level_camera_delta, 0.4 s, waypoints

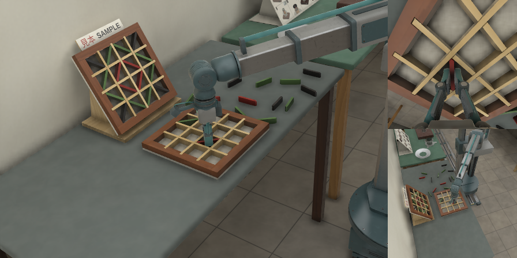R -35 880 1243, 0 100 0, -14 0 99, 7. Camera 910, -5 56 83, 100 9 0

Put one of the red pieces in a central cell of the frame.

R501503499500500500515
